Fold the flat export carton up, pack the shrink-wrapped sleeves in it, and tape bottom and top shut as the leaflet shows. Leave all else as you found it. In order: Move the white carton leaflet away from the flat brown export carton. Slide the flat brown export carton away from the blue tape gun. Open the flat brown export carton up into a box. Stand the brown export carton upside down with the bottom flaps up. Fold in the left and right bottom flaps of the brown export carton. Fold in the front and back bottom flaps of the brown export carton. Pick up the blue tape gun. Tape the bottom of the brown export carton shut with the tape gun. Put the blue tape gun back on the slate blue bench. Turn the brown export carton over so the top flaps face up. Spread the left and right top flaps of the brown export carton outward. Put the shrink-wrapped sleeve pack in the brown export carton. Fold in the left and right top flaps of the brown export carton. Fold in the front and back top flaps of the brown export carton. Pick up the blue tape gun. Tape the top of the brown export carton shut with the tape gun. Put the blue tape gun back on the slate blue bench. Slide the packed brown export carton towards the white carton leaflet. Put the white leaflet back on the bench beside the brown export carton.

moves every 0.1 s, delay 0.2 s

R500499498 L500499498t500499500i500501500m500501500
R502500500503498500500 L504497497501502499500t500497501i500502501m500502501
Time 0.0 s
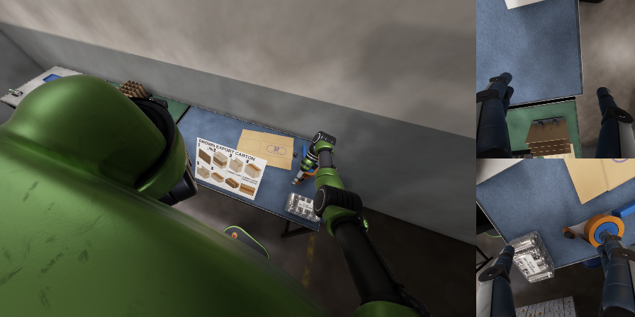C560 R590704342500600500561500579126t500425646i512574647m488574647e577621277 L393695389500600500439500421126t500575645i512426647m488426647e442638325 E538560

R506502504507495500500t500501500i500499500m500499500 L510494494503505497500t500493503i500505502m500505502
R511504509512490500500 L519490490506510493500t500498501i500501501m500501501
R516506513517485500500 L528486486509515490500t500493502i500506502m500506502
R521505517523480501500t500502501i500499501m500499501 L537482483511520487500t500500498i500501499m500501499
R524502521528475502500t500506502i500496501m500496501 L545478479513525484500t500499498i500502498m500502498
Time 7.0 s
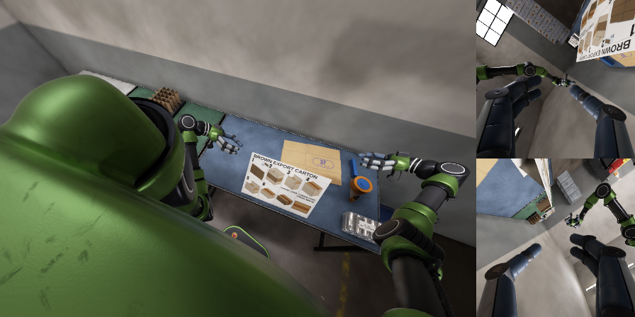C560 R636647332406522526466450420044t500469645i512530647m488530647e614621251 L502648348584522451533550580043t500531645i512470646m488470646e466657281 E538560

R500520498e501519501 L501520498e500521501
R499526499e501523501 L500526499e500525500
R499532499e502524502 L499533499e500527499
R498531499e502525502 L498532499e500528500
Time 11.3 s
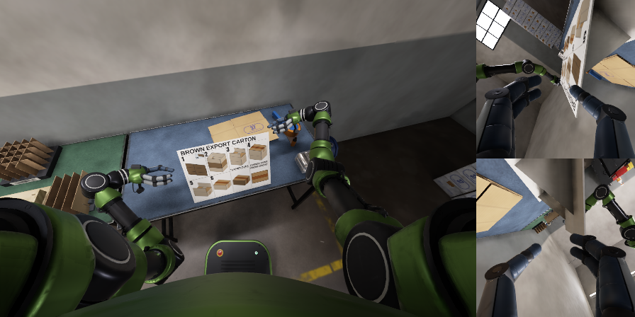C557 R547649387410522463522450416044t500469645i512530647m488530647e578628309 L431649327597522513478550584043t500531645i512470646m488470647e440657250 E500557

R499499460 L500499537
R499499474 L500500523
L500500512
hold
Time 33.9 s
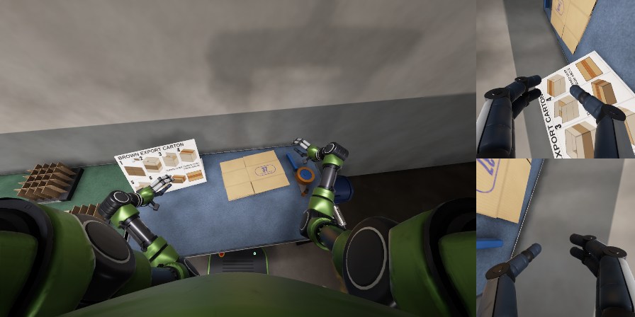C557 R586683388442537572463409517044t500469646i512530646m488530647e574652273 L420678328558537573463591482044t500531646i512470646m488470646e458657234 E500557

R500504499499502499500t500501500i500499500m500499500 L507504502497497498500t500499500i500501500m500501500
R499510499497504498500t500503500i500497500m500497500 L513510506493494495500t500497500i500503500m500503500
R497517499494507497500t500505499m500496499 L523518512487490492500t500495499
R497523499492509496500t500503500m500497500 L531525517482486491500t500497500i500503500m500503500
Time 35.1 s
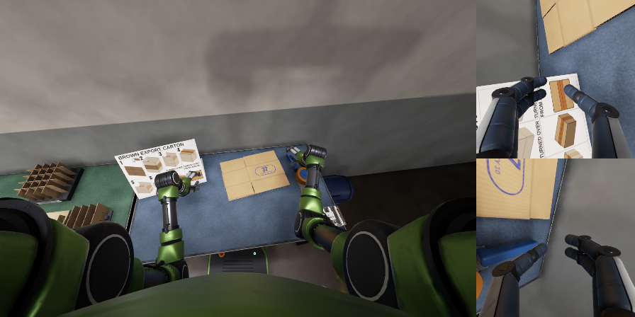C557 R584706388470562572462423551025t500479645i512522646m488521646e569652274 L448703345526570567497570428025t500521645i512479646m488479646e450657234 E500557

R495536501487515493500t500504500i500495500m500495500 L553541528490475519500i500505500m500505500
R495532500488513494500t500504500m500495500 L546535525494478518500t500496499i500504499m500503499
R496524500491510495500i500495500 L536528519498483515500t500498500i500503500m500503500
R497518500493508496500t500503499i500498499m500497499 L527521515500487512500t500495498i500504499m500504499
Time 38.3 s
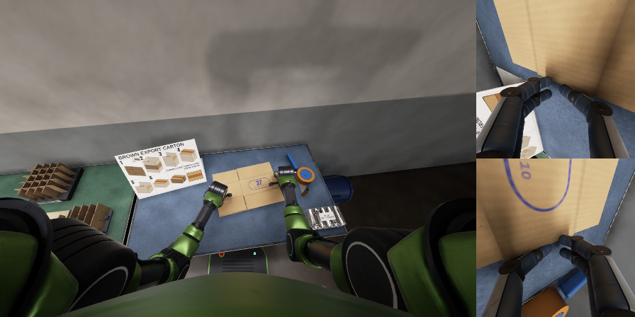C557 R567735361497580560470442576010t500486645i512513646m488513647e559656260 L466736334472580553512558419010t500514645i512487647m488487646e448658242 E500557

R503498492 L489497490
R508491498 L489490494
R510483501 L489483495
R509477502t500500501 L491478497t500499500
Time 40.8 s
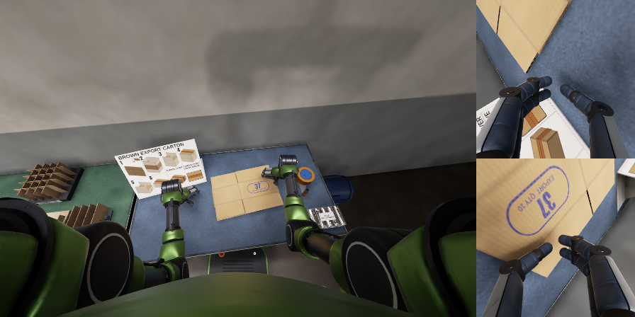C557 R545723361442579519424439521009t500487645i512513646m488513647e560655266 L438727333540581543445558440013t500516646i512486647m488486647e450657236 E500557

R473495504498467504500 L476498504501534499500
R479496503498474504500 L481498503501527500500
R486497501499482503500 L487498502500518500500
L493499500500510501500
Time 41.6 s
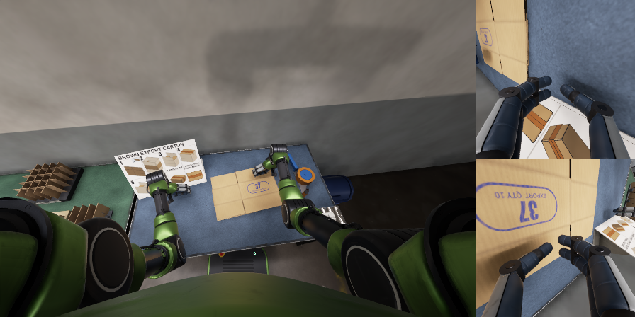C557 R532721362436574482428433481009t500487645i512512646m488512647e558648284 L427726334558580515423560479013t500516646i512485647m488486647e444657252 E500557

hold
hold
hold
R501500499 L501499499
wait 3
B500499500
B498491499
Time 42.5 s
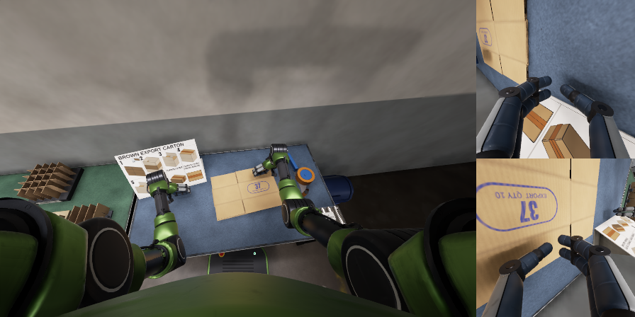C557 R532721362435574482428433481009t500487645i512512646m488512647e558648284 L427726334558580516423560479013t500516646i512485647m488486647e444657252 E500557

B496477497
L503498499 B493462495
B491451493
B489447493
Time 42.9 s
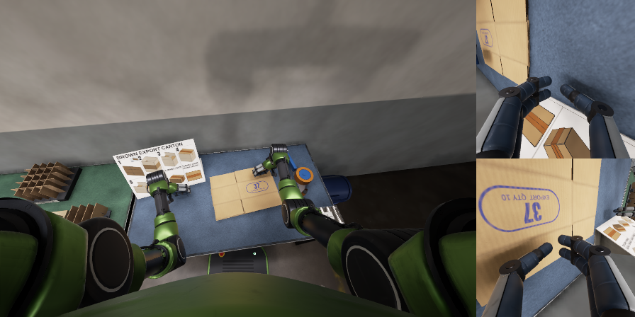C557 R534721362436575482428434481009t500487645i512512646m488512647e561648283 L429727334558580516423560479013t500516646i512485647m488486647e447657251 E500557

R503499499 B490450493
B492459494
L494502500500500499500 B495473496
hold
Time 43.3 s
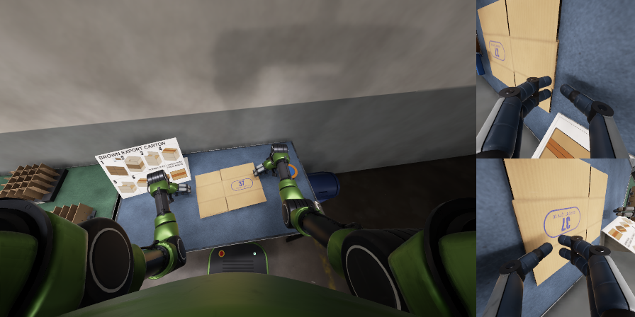C557 R531722362435574482429433481008t500487645i512512646m488512647e555648284 L426726334557581516422559479013t500516646i512485647m488486647e442657252 E500557

hold
L496501500
hold
hold
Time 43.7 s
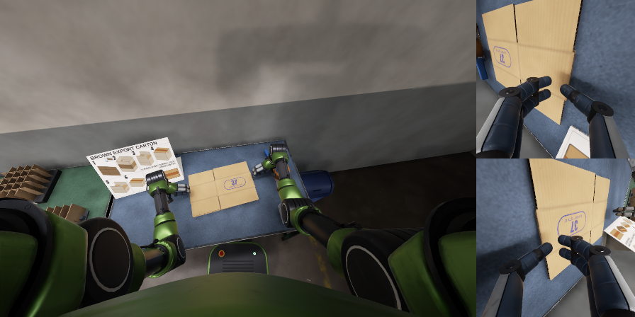C557 R531721362436574482428433481008t500487645i512512646m488512647e557648284 L426727334558580516423560479013t500516646i512485647m488486647e443657252 E500557

hold
hold
hold
hold
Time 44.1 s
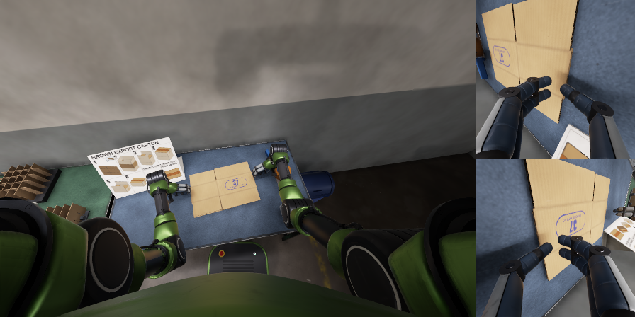C557 R532721362435574482428433481008t500487645i512512646m488512647e557648284 L427726334558580516423560479013t500516646i512485647m488486647e444657252 E500557

hold
hold
hold
hold
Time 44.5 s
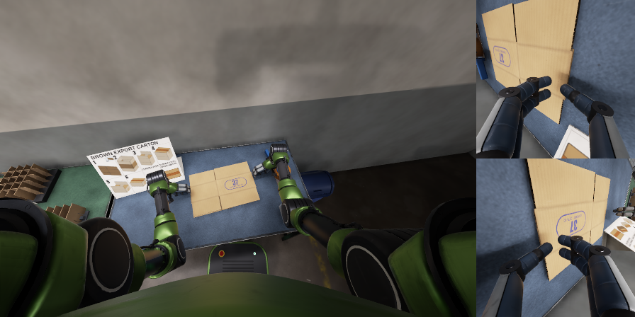C557 R532721362435574482428433481008t500487645i512512646m488512647e558648284 L427726334558580515423560479013t500516646i512485647m488486647e444657252 E500557

R502508500 L502499498
R503515500501500500500 L502499497
R502515500
hold
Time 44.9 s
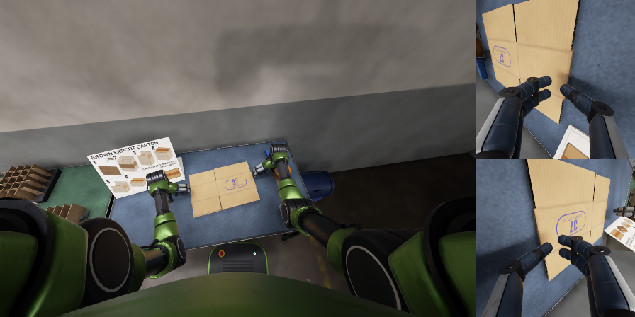C557 R532722362435574482428433481008t500487645i512512646m488512647e557648285 L427726334558580516423560479013t500516646i512485647m488486647e444657252 E500557

hold
R501500499
hold
hold
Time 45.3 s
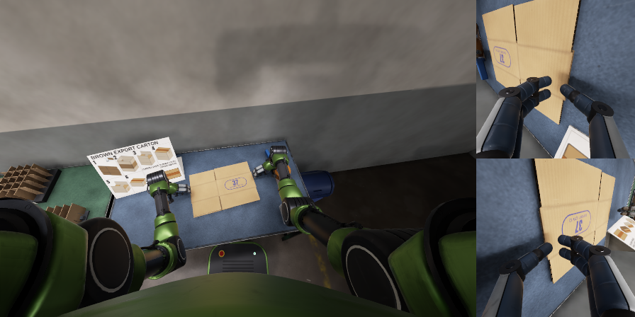C557 R532726362435574483428433481008t500487645i512512646m488512647e558647285 L427726334558580516423560479013t500516646i512485647m488486647e444657251 E500557

R499503499 L501503499
R498507498 L501507499
R497511498 L502511499501500500500
R497514499 L502513500
R497516499 L502515500
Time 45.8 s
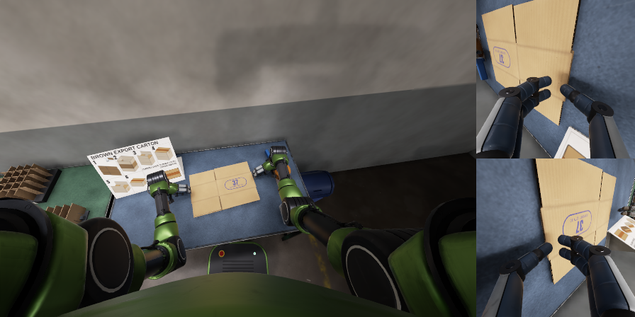C557 R532727362435574483428433481008t500487645i512512646m488512647e558647286 L428728334558580515423560479013t500516646i512485647m488486647e444657251 E500557

R497516499 L502515500
R497515498 L502515500
R496514498 L503513500
R495510498 L506509501
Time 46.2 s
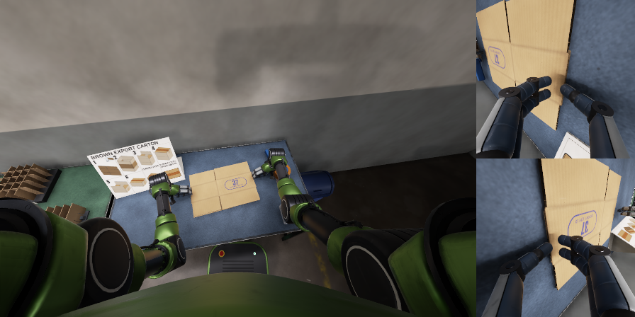C557 R531732362435574482428433481008t500487645i512512646m488512647e557646288 L428732334558580516423560479013t500516646i512485647m488486647e444657252 E500557

R493505498 L508505502
R492500498 L509501502
R491496497 L509500501
R491491496 L509500501500500499500
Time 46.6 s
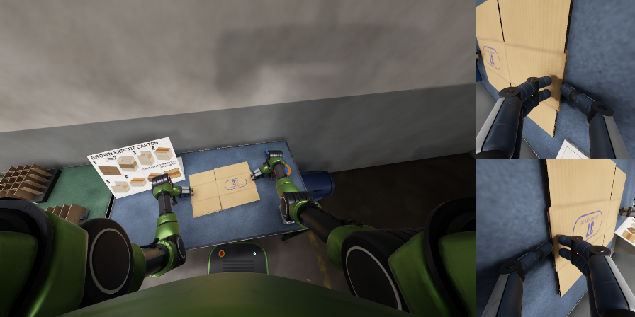C557 R529736362435574482428433481008t500487645i512512646m488512647e556645290 L430736335558580516423560479012t500515645i512485647m488486647e444657253 E500557

R491487496 L508501501501500497500
R491483496t500505499 L507501501501500496500
R491480496t500508498 L506502500501500495500
R491475496t500510498 L503502500502500493500t500496500
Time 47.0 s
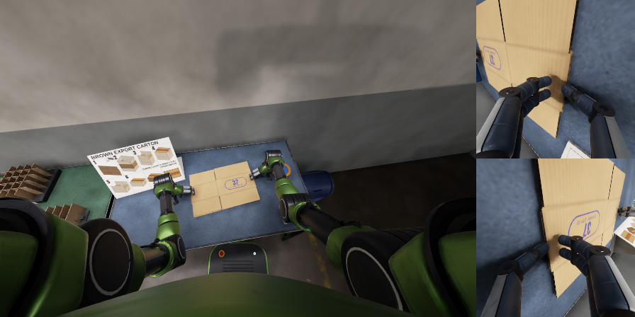C557 R527733362436575483428434481015t500480647i512512646m488512647e556647287 L431735335558580516423560480016t500519646i512485647m488486647e444657253 E500557

R490470496t500512497 L500502499502500491500t500498500i500501500m500501500
R486465495t500514496 L498502498503500489500t500494498i500504499m500503499
R482459494t500514496 L497502498503500488500t500494498m500504499
R477455492499499502500t500513496 L496501498504500487500t500494498i500503499
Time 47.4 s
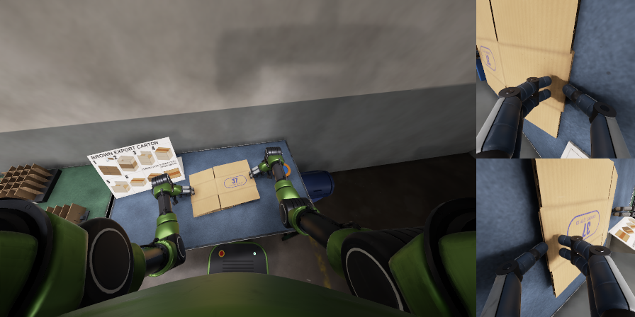C557 R526726362436575483427434481015t500480647i512512646m488512647e555648284 L430735335562577517426564480016t500519646i512486647m488486647e443657254 E500557

R473453491499499503500 L496500497504500487500m500502499
R468453489499499504500 L495499497503500489500t500494498i500502499m500502499
R464455487t500503500 L494499497503500491500i500502499m500502499
R459460486499499504500t500501500 L493498497502500492500t500495498i500503499m500502499
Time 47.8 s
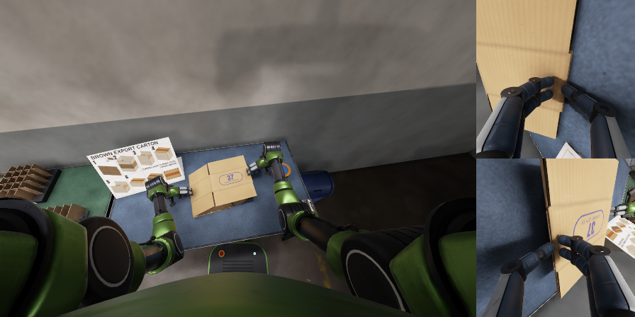C557 R520710360436575483428433480003t500492643i512512646m488512647e554650279 L429735335572566520436575483010t500517645i512489646m488490645e441656256 E500557

R454467485t500500501 L493498497502500493500t500494498m500503499
R450476484498500504500t500499501 L492498496502500494500
R447483483t500498501 L492498496502500495500t500497500i500502500m500502500
R445489483t500498500 L491498496501500495500t500497500i500503500m500503500
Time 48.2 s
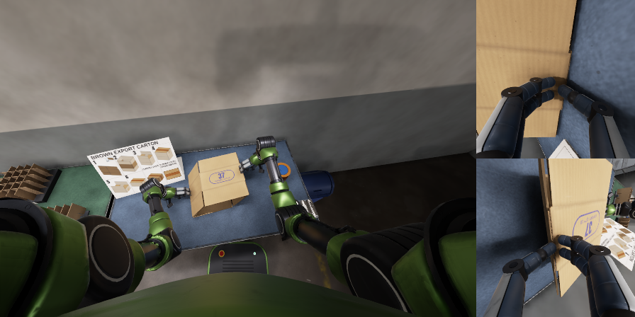C557 R509699356434573483430431480003t500492644i512512646m488512647e551651278 L427734334577560521442580484002t500511643i512491644m488492644e438656257 E500557

R444493483500500500500t500498500 L491497496501500496500t500497499i500503499m500503499
R445498484501500496500t500497501 L490497496501500496500t500496498i500504499m500504499
R446503485502500492500t500496501 L488497496501500497500t500495498i500504499
R448509485503500489500t500496501 L481498494501500497500t500495498m500503499
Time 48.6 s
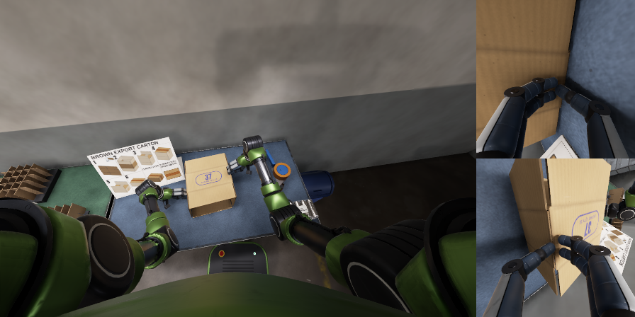C557 R489694351433572482431430481004t500491644i512512646m488512647e545650277 L424733333581555522447584486000t500507642i512496643m488496644e436655259 E500557

R450514485503500489500t500496501 L474498493501500497500t500506504i500491504m500491504
R457515487503500490500t500497501 L469499491501500497500i500489504m500490504
R465515489503500491500 L468499490i500489504
R472514491503500492500 L469499490i500497501m500497501
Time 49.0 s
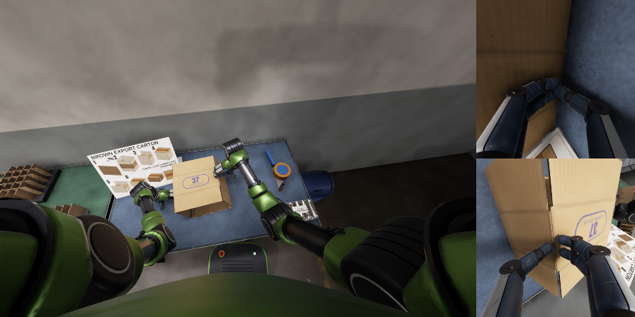C557 R475697347440578484424438480008t500487645i512512646m488512647e538649278 L419733332583552523450586487000t500507642i512496644m488496644e433655261 E500557

R477515492502500493500 L469498490i500501500m500500499
R480515493502500493500 L469498491i500502499m500501499
R483514494502500494500t500501500 L471499491
Ri500499500m500498499 L479499494
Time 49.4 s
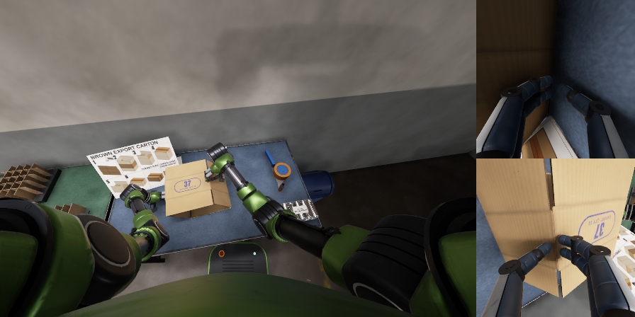C557 R464702344448584486419446478011t500485646i512513646m488513647e532646279 L409733329584550523452587487007t500512645i512487647m488488647e427653264 E500557

R498502498501500499500m500497499
R510492501499500503500t500501500
R522484504498500507500 L500498498
R534478507497500510500i500499500 L501494499
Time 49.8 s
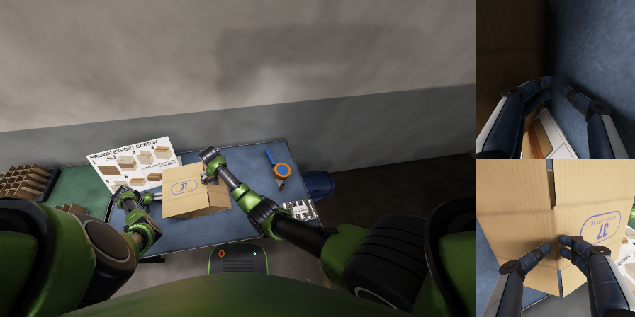C557 R460705343452587487416451477010t500486646i512513647m488513647e528644280 L401733327584550523452587487006t500512645i512489646m488489646e422651266 E500557

R542477511497500512500 L501489499
R550478513497500513500 L501484500
R556482514496499514500 L501480499
R561487515497499513500 L501478500
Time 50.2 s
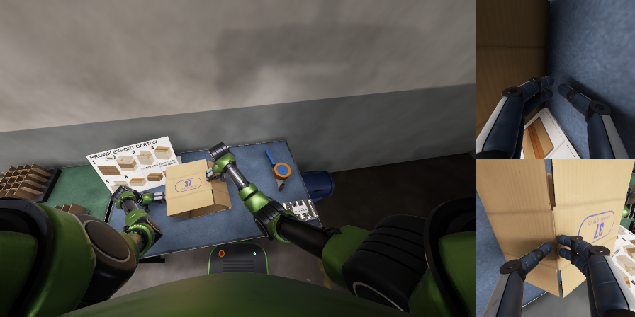C557 R468700345445582485421443479008t500487646i512512647m488512646e535647278 L401732327584550523452587487006t500512645i512489646m488489646e422651265 E500557

R563493515497500511500m500501500 L501477500
R560498514 L502479499
R556501513 L502483498
R556497514500500500500 L501489498
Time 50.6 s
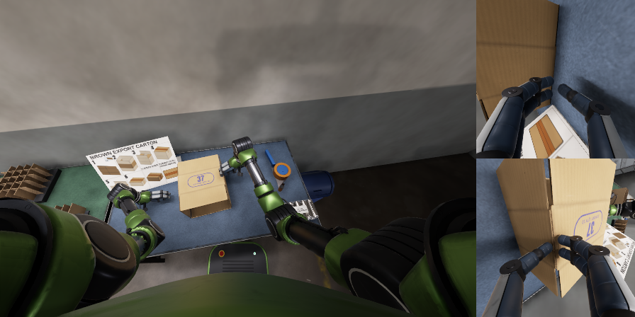C557 R486695350434573482430431481008t500487646i512512647m488511646e545650277 L400725327583550523451586487006t500512645i512489646m488489646e424652263 E500557

R556492514
R542492511
R525494506
hold
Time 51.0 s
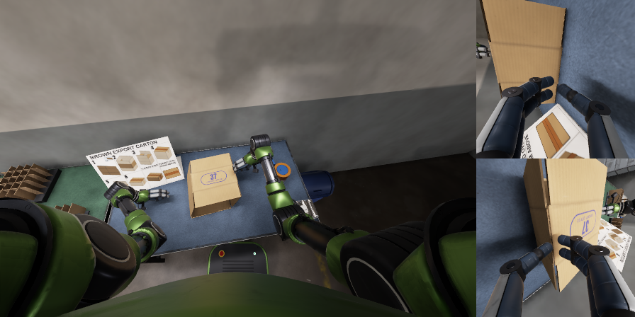C557 R507694355432571482432429482008t500487646i512512647m488512646e552650278 L400721327583550523452587487006t500512645i512489646m488489646e425653262 E500557

hold
hold
hold
hold
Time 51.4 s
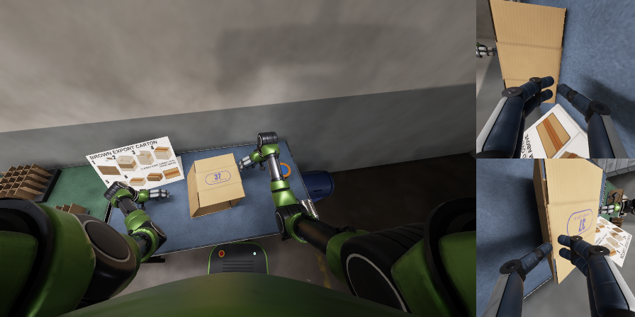C557 R510693357432571481431430482008t500487646i512512647m488512646e552650279 L400721327584550523452587487006t500512645i512489646m488489646e425653262 E500557

R502500499i500501500 L502499499t500501500i500499500m500499500
R510500500501499501500 L505500497501502502500t500502500i500498500
R521501502502498502500t500496500i500504500m500504500 L510501495503503504500t500505500i500496500m500496500
R533509499505496505500t500495500i500505500m500505500 L517503491505505506500i500496500m500496500
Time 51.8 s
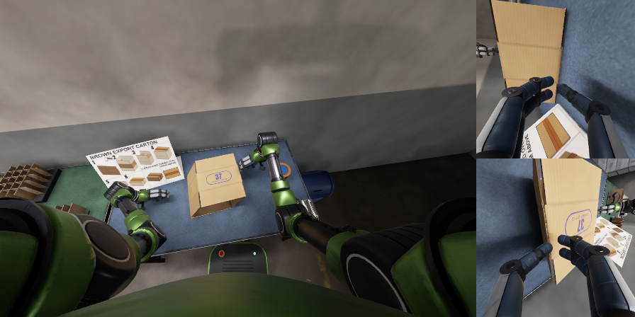C557 R511693357432571481431430482008t500487646i512512647m488512646e552650279 L400721327584550523452587487006t500512645i512489646m488489646e425653262 E500557

R540521494508493508500t500497500i500503500m500503500 L523504488507507509500t500504500i500496500m500496500
R541540483512489513500t500491500i500510500m500510500 L529505485509509511500t500506500i500494500m500493500
R535557474516486517500t500497500i500504500m500504500 L534505482511510513500t500504500i500496500m500495500
R520568466518484519500t500490500i500510500m500510500 L537506480511511514500t500508500i500491500m500491500
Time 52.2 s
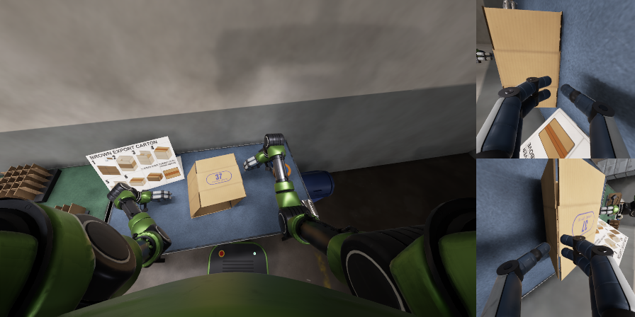C557 R519695357430569482435428476016t500483646i512516647m488516646e556651277 L405722324582554521446584493015t500517645i512485646m488485646e431655258 E500557

R503570462519484519500t500497500i500503500m500503500 L538506480512511514500t500504500i500496500m500496500
R485562464516487516500t500490500i500510500m500510500 L536506481511511513500t500508500i500492500m500492500
R473550468513490512500t500497500i500503500m500503500 L531506484510510511500t500504500i500496500m500496500
R469534476508494507500t500490500i500510500m500510500 L525504487508508509500t500506500i500493500m500494500
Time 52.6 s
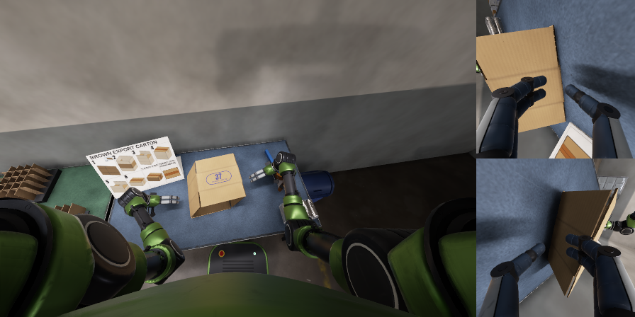C557 R526714348421557479457423453033t500474646i512524647m488524647e559655266 L415725319575563519434575510030t500524646i512477647m488477646e444658247 E500557

R470520483505497504500t500491500i500510500m500510500 L519503490506505506500
R479509490 L512502494504503504500i500497500
hold
L502500498
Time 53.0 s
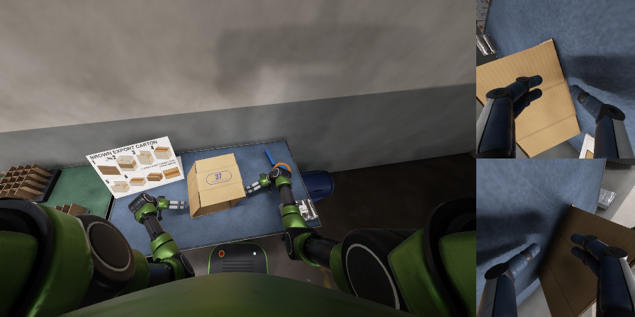C557 R517728340417551478470425441052t500465646i512534647m488534647e559656261 L424726315569570518428565523043t500531646i512471647m488471646e453657237 E500557

R499500499
hold
hold
R496497499 L507503501499500500500
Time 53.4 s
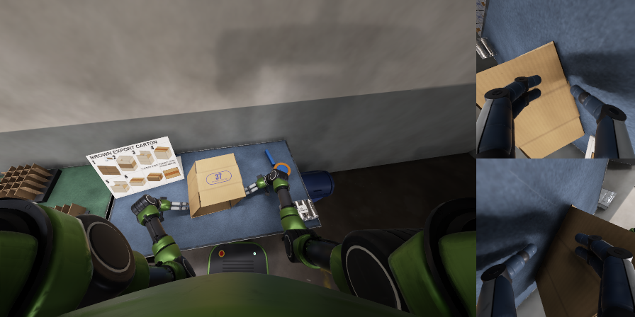C557 R514729339416550478471425441059t500461646i512538647m488538647e558656260 L425727314568571518427564525045t500532646i512470647m488470646e455657235 E500557

R492494498 L513507502
R487491498500499500500 L514508503
R484490497 L510507501
R482489496 L502504499
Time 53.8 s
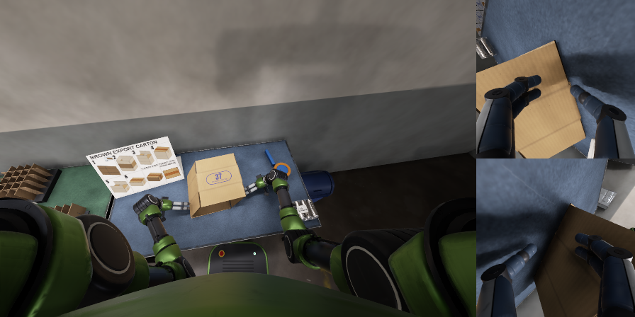C557 R512728338416550478471425441060t500461646i512538647m488538647e558656259 L428728315568571518427564525045t500532646i512470647m488470646e455657235 E500557

R481489494 L495501497
R480490493 L491499496
R479491493 L490499496m500499501
R479493493 L489499496
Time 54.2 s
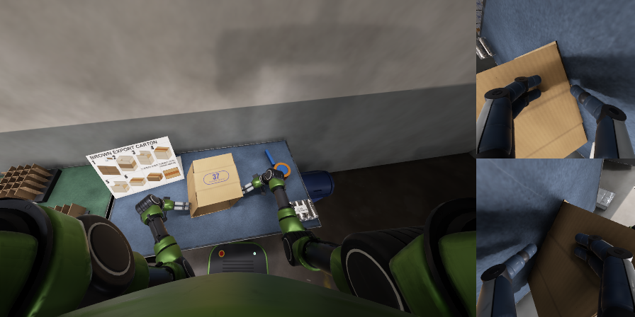C557 R507725337416550478471425440059t500461646i512538647m488536646e557657258 L428729315568571518427564525045t500532646i512470647m488470646e455657235 E500557

R478495494m500503501 L488499496
R478496494m500504501 L488500496
R479496494m500505501 L488500496m500497501
R484496495 L492501497
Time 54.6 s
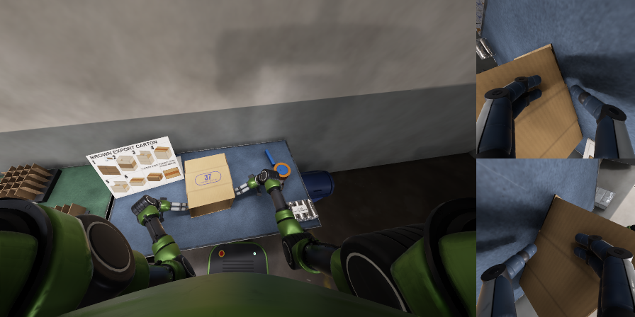C557 R501723336416550478471425441058t500461646i512538647m488536646e557657256 L424729314568571518427564525044t500532646i512470647m488471646e454657236 E500557

Lm500496501
R496499498m500505501
Rm500506501
Lm500495502
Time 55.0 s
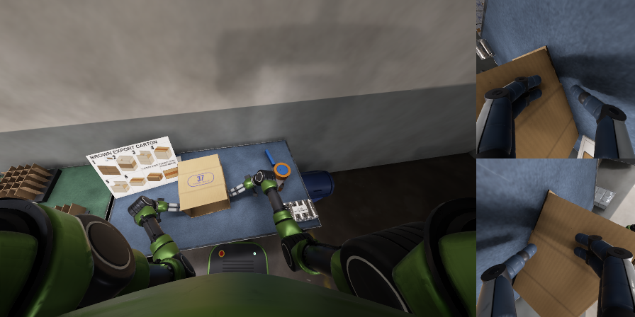C557 R496721334416550478471425441059t500461646i512538647m488536646e556657255 L421729313568571518427564525044t500532646i512470647m488471646e454657238 E500557

Rm500506501
R499497500 L501497500m500494502
R499493503m500507501 L501493502
R498488505m500507500 L501489503
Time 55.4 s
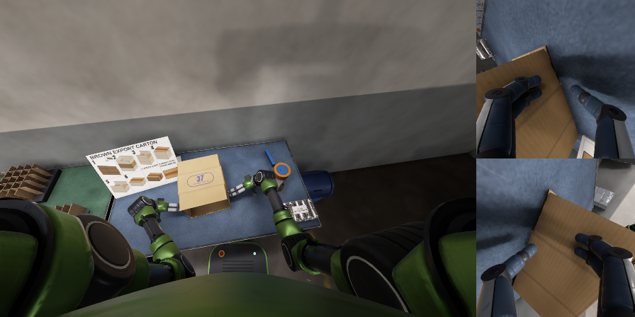C557 R496721334416550478471425441059t500461646i512538647m488537647e556657255 L421729313568571518427564525044t500532646i512470647m488471647e453658238 E500557

R498486506 L501486504
R497481509 L500482506m500493501
R496474513 L499475509m500493500
R495468517 L498468512
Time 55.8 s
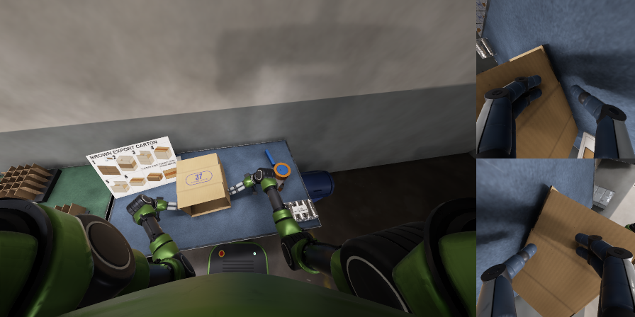C557 R495717336416550478471425441060t500461646i512538647m488540646e556657256 L421725314568571518427564525044t500532646i512470647m488471647e453658238 E500557

R494464520m500503501 L498464514m500493500
R494464521 L497462515
R493464522 L498461514m500493501
R493464522m500503501 L497459514
